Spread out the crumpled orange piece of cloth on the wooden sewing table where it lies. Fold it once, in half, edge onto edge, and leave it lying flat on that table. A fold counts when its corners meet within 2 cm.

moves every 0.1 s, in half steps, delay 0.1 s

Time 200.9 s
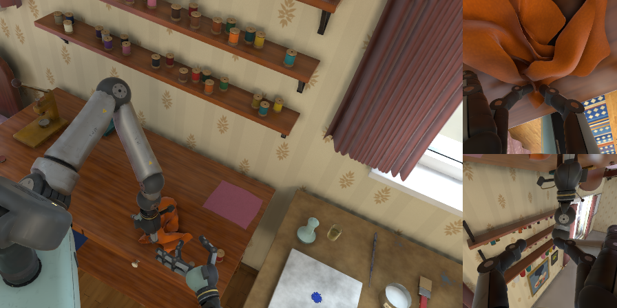C546 R514754394466496594406500466044t500468645i523602629m500530647r477603629e538722257 L475808429501600500556500417007t500507645i523400631m500482647r477398629e443682468

L496502501t500489495i500506505m500517494
Li500507505r500506505
Li500505504r500506505
Li500504503r500507505
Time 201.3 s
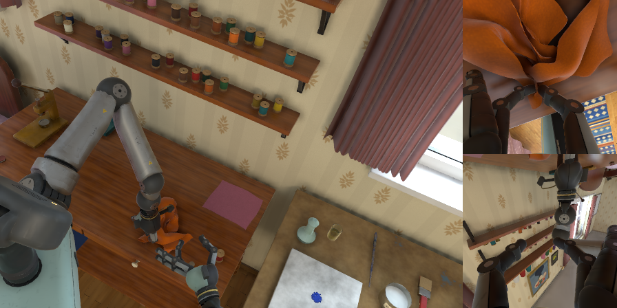C546 R514754394466496594406500466044t500468645i523602629m500530647r477603629e538722257 L475809429501600501556500417001t500505644i523406637m500486645r477403634e443682468

Li500505503
Li500503502r500505503
L500496500498498500500r500506503
L501486504497496505500i500502501r500506504
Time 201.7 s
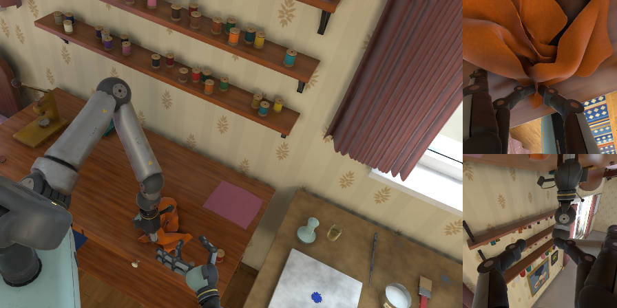C546 R514754394466496594406500466044t500468645i523602629m500530647r477603629e538722257 L475809429501600501556500417001t500505644i523412641m500486645r477410639e443682468

L503474508495492509500i500502501r500507504
L506460511492486512500r500506503
L509446515488482514500i500502501r500502501
L511436518484478515500i500503501r500502501
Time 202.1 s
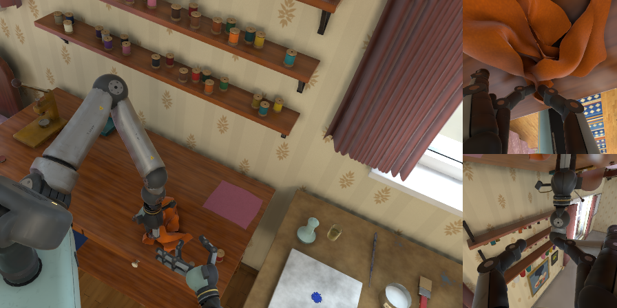C546 R514754394466496594406500466044t500468645i523602629m500530647r477603629e538722257 L476803431495600496561500421000t500505644i523414642m500487645r477418643e440679468

L512432520482474513500r500502501
L514432520482472513500i500503502r500502501
L514432520482472513500i500504502
L514432520480472512500r500501500
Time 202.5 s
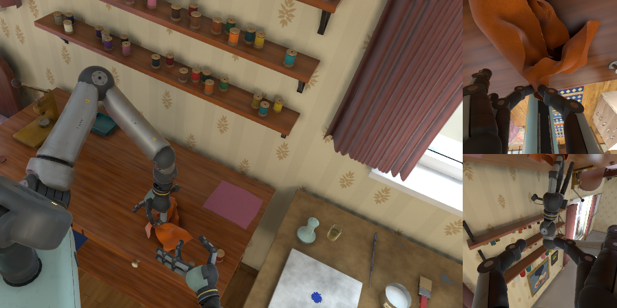C546 R514754394466496594406500466044t500468645i523602629m500530647r477603629e538722257 L479789435487597482575498434000t500505644i523417643m500487645r477420645e431674469

L514434520480472512500i500502500
L514434520482472511500i500501500r500501500
L511432518482472511500i500502501r500501500e488498500
L511430518480472512500i500502501e490500502
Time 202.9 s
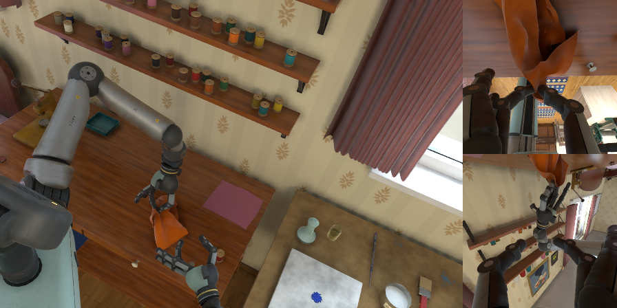C546 R514754394466496594406500466044t500468645i523602629m500530647r477603629e538722257 L482774439485592464588496453000t500505644i523421644m500487645r477421645e425672469

L511430518479472510500
L511428516481472507500
L509426515479472508500
L508420513479472506500
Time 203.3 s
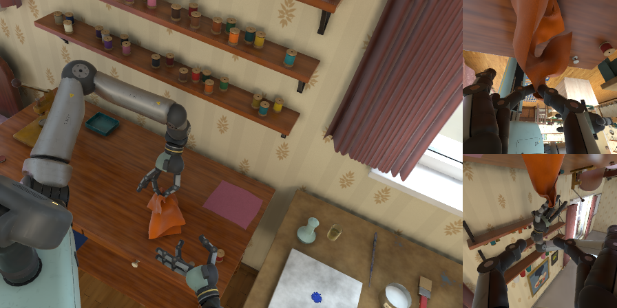C546 R514754394466497594406500466044t500468645i523602629m500530647r477603629e538722257 L485759443488584447597497474000t500505644i523422645m500487645r477422645e420672469

L508416511478472504500
L505412507478472502500e475488494
L505410505478472500500e468488493
L505408505477474498500e465494496
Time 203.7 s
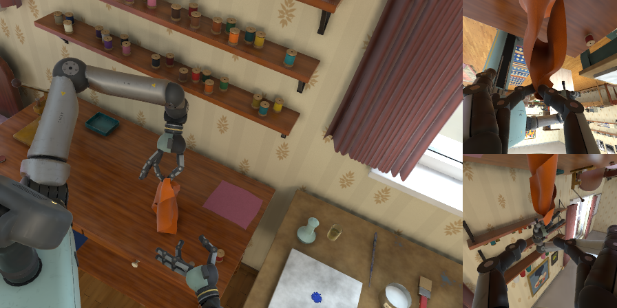C546 R514754394466496594406500466044t500468645i523602629m500530647r477603629e538722257 L487741446499574433600498497000t500505644i523422645m500487645r477422645e414670469

L503408506477472498500e464506500
L503408504478472500500m500513495e460514503
L502410502477474498500e462520505
L502410500479478498500
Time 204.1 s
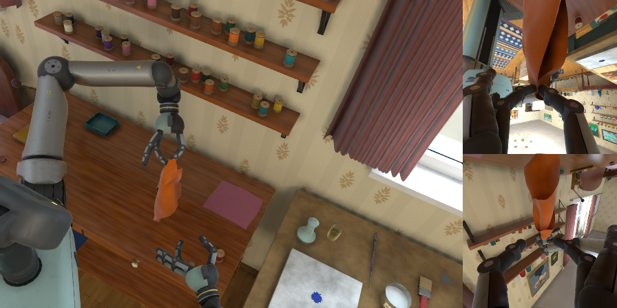C546 R514754394466497594406500466044t500468645i523602629m500530647r477603629e538722257 L489720447516561423598498519000t500505644i523422645m500487645r477422645e404671469

L500414498483480497500
L501416496485482495500
L499418494485484495500t500490495
L499420494485486495500
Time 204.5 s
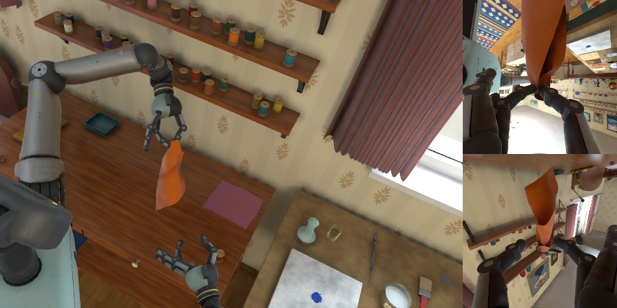C546 R514754394466496594406500466044t500468645i523602629m500530647r477603629e538722257 L490701447530550419594499534000t500505644i523422645m500487645r477422645e397678470

L499420492487486494500
L499420492489486494500
L499422492489488494500
L499420492487488494500
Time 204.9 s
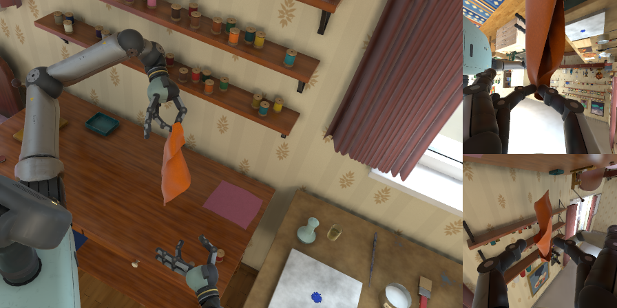C546 R514754394466497594406500466044t500468645i523602629m500530647r477603629e538722257 L490684446541541418589500545000t500505644i523422645m500487645r477422645e394684472

L499428492489488494500
L497444494491490495500
L497462494493494497500
hold
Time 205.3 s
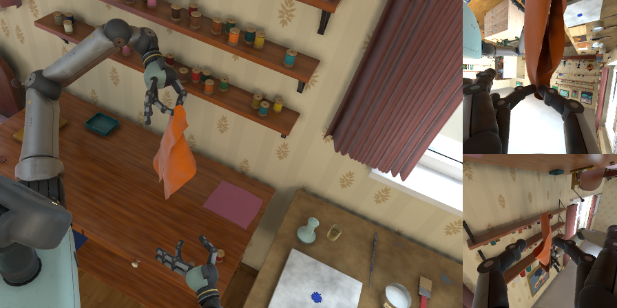C546 R514754394466496594406500466044t500468645i523602629m500530647r477603629e538722257 L491669445549533419585500552000t500505644i523422645m500487645r477422645e392687472

L499494496
hold
hold
hold
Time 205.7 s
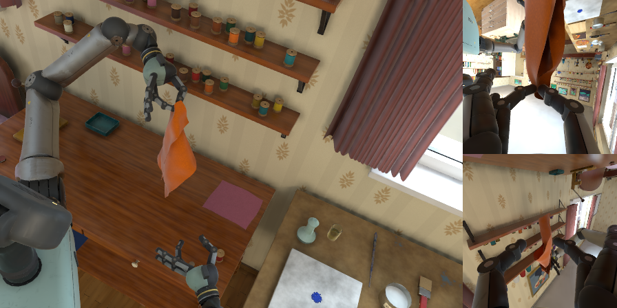C546 R514754394466497594406500466044t500468645i523602629m500530647r477603629e538722257 L491666445550531419585501553000t500505644i523422645m500487645r477422645e392687472

hold
L497500494
hold
hold
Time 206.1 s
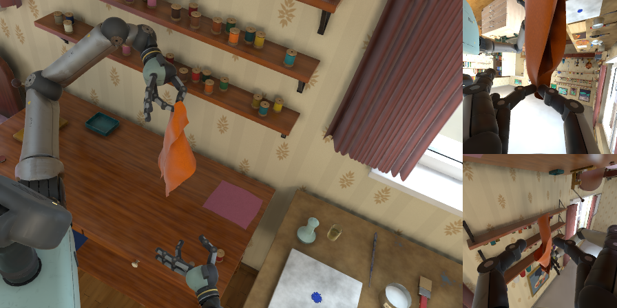C546 R514754394466497594406500466044t500468645i523602629m500530647r477603629e538722257 L491667445550531419585501553000t500505644i523422645m500487645r477422645e392688472

hold
hold
hold
hold
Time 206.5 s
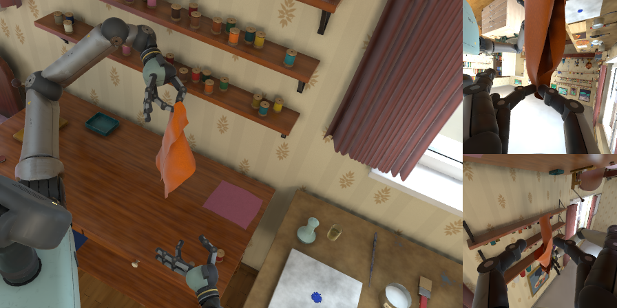C546 R514754394466497594406500466044t500468645i523602629m500530647r477603629e538722257 L491667445550531419585501553000t500505644i523422645m500487645r477422645e392688472

hold
hold
hold
hold
